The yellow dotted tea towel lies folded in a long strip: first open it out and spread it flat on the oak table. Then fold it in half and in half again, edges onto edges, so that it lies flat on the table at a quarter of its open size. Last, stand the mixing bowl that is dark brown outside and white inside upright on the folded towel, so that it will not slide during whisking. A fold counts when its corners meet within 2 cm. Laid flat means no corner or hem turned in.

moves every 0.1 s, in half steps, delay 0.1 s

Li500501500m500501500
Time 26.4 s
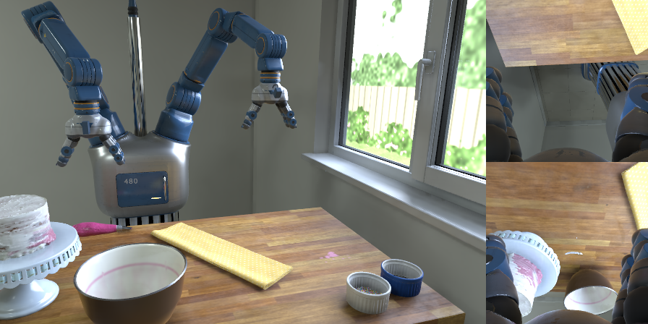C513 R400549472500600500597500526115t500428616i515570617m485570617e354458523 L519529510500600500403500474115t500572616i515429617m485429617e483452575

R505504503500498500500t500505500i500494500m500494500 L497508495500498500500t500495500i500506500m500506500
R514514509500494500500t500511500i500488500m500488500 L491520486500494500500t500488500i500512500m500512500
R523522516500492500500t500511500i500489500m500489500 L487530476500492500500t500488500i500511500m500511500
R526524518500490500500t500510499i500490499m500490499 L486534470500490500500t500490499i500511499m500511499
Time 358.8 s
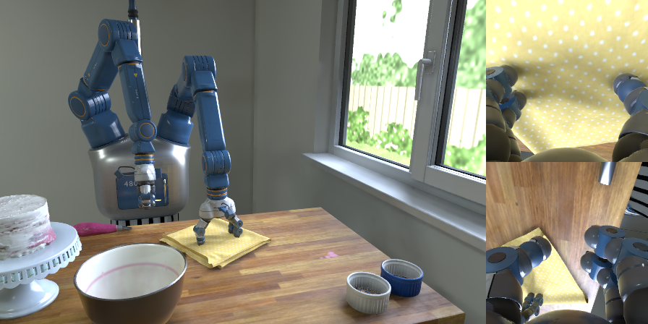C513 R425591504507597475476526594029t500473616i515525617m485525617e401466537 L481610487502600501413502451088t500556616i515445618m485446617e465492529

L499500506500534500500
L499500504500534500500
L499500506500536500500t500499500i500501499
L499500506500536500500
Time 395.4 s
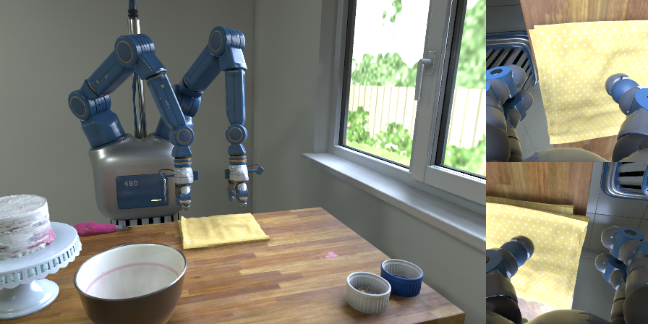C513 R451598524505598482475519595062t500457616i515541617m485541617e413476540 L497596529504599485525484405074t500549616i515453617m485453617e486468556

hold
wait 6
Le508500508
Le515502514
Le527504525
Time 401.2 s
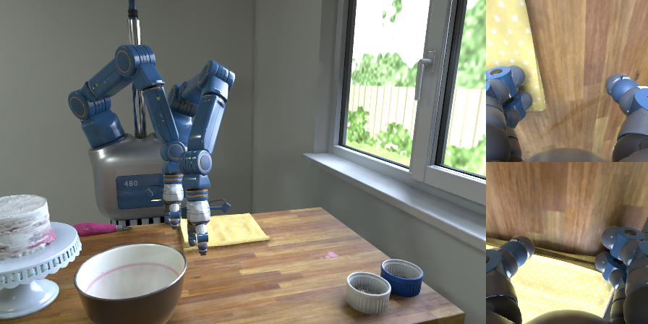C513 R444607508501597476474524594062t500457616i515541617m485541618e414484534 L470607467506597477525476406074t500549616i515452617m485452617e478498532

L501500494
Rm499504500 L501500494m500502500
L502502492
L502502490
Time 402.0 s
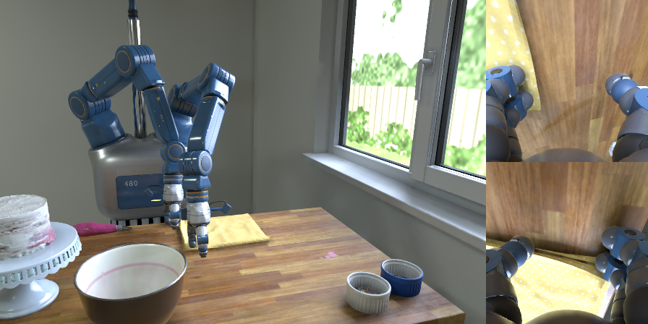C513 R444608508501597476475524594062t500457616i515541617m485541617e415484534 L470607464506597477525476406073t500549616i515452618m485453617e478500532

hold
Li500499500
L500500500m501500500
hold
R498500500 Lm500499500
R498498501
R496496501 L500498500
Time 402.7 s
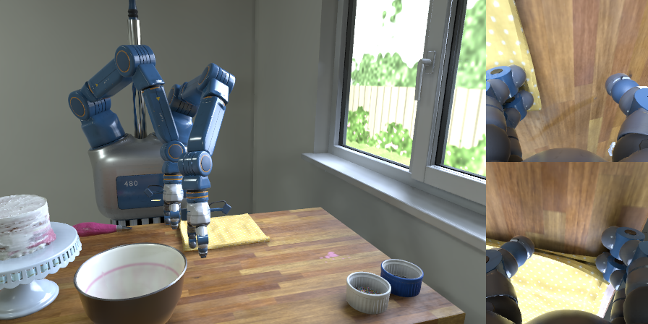C513 R444607508501597476475524594062t500457616i515541617m484542617e414484534 L470607464506597477525476406073t500549616i515453617m485453617e478501532

R493492503m499503501 L500496500
R490488500m500502501 L500492500
R488484499m501498500e498484510 L500488500
R490476500m501497499e492478508 L501478502
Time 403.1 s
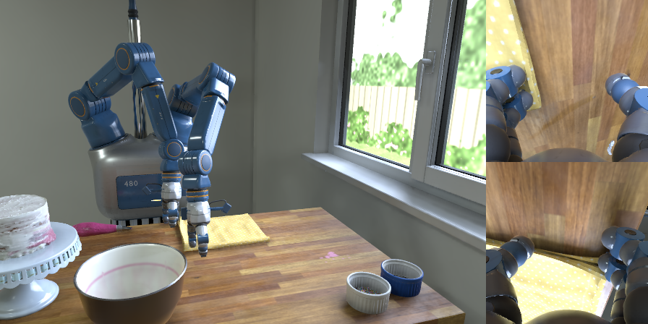C513 R442606508501597475474524594064t500457616i515541617m484545618e414482535 L470606464506597477525476406074t500549616i515453617m485453617e478500532

R495468503e483474502 L505468503
R504460507e478472499 L509456504
R516456512e478472499 L515450506
R525460514e484478500 L521450505
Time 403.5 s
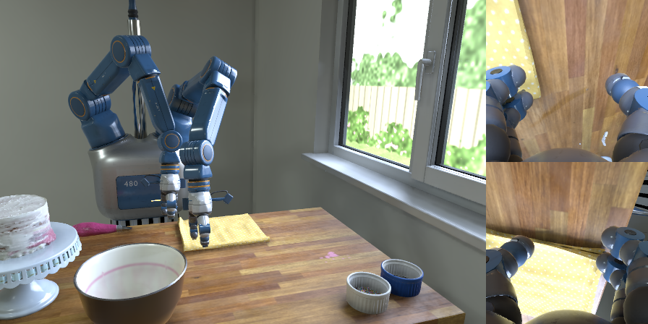C513 R442598509501597475475524594062t500457616i515541617m485542617e411477536 L472598464506597477525476406074t500549616i515453617m485453617e479495534

R529466517e491486502 L523454505
R525478514 L521464507
R520486511 L515476506
L508488502
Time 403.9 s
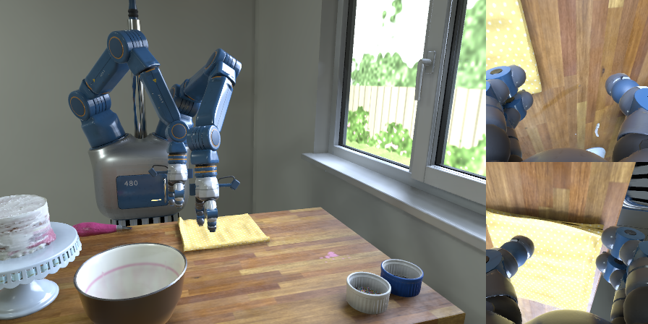C513 R448592512501597475474524594062t500457616i515541617m485542617e409473536 L477589466506597477525476406074t500549616i515453617m485453617e483489538

L502496500
hold
hold
R497492479496500499500t500505500i500495500m500495500 L510498511
R492484453494500499500 L520496519
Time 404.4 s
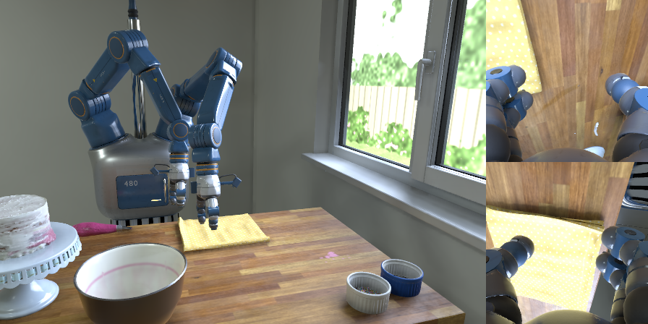C513 R449591512501597475474524594062t500457616i515541617m485542617e409473537 L477588466506597477525476406074t500549616i515453617m485453617e483488539

R488480436493500496500t500505500i500495500m500495500 L529494525
R484478427493500496500t500505500i500495500m500495500 L532494528
R483472416491500496500t500505500i500495500m500495500 L535492533
R482468410489500495500t500503500i500498500m500498500 L539490536
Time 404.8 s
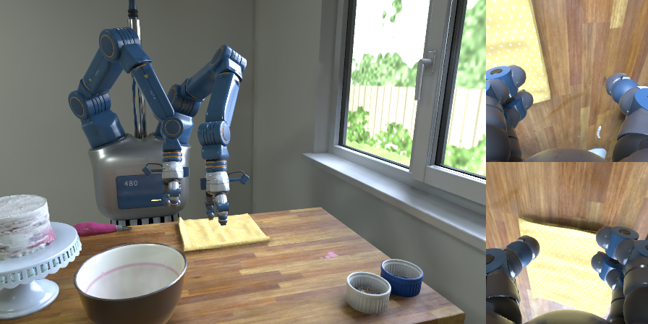C513 R446587497503595470475530592050t500463616i515535617m485536617e404472532 L484587472506597477525476406074t500549616i515453617m485453617e487486543

R483468406489500495500t500509497i500493498m500492498 L540492538
R481468403489500495500t500502500i500499500m500498500 L542492539
R482470401489500495500t500506498i500495499m500494499 L543492537
R482470401489498495500t500497501i500501501m500501501 L543492537
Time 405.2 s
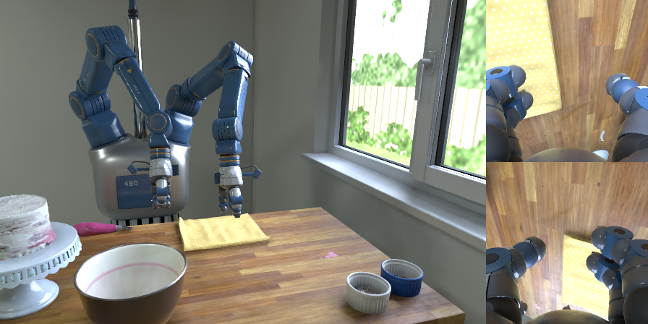C513 R442580476507592462476538589040t500468615i515531617m485531617e396472526 L493585480506597477525476406074t500549616i515453617m485453617e492482550

R481468403489498495500 L542492539
R481466403489500493500i500502501 L542492541
R481468403489500493500 L544490541
R483472404489500495500 L549490544502500500500
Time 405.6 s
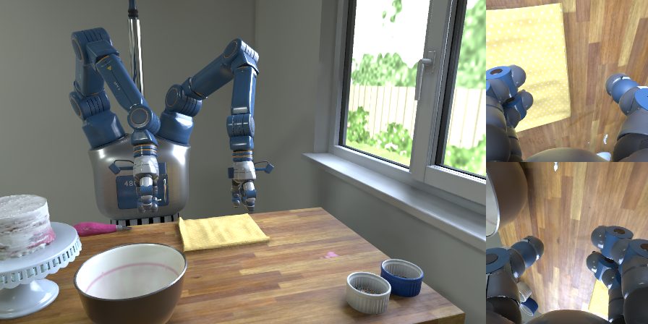C513 R438573454510589455477546586043t500466616i515532617m485532618e388475519 L502584488506597477524476406074t500549616i515453617m485453617e497480557

R489480413491500496500 L560494553504500501500
R496488427493500496500 L572494562506500501500
R503496445 L578496570508500502500
R505502460 L578496570510500502500
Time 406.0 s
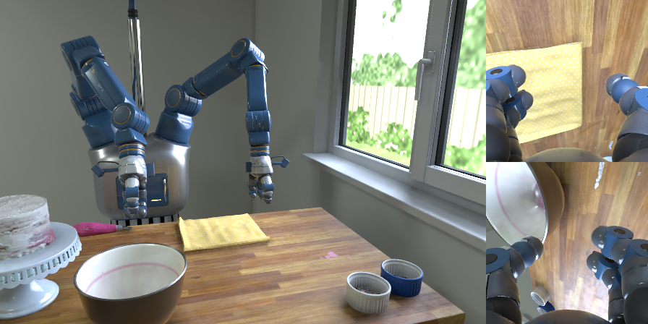C513 R436570436513586450479551583044t500466616i515532618m485532618e383482512 L516582500506598480525479405074t500549616i515453617m485453617e503478567

R507506469 L573498566510500502500
R507506471 L566498561510500502500
R508504475 L560498551508500502500
R505504479 L551498545506500501500
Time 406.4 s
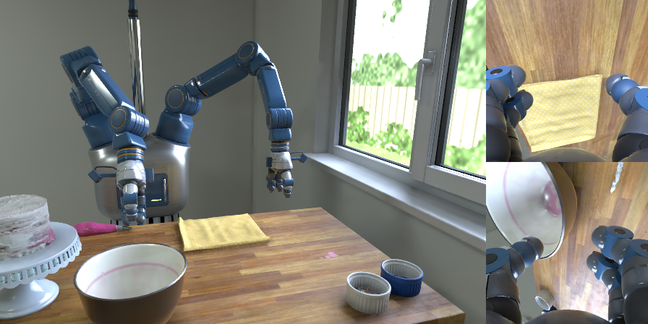C513 R438571429513586450479551583044t500466616i515532618m485532618e384490509 L532582514504599487525486404074t500549616i515453617m485453617e509479577

R506504485 L540498538506500501500
R503502488 L532498530506500501500
R502502492 L519500517
L507500506
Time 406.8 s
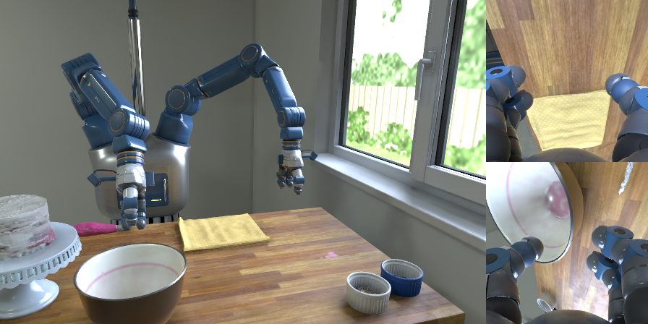C513 R439572426513586450479551583044t500466616i515532618m485532618e385495507 L540582521503600491525490404074t500549616i515453617m485453617e511481582

hold
hold
R501516494
R503536486
R504552482
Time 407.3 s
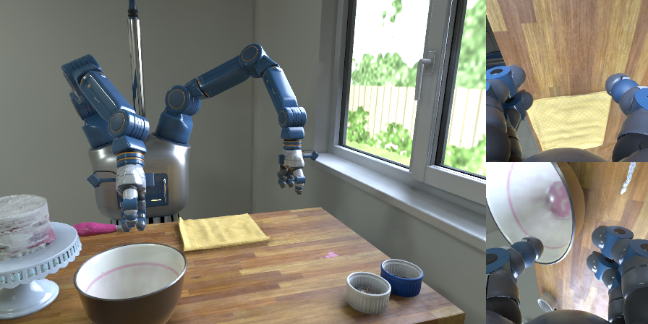C513 R439573425513586450479552583044t500466616i515532618m485532618e385497507 L541582521503600491525491404074t500549616i515453617m485453617e511481582

R504552482
R503548486
R503540488
R502532492
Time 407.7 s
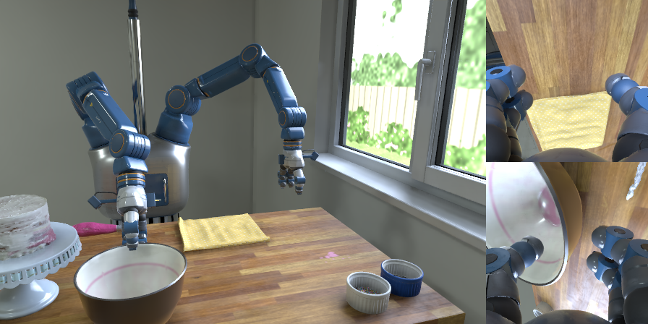C513 R440584421513586450479551583044t500466616i515532618m485532618e388509505 L541582521503600491525491404074t500549616i515453617m485453617e511481582

R501524494
R501512496
hold
hold
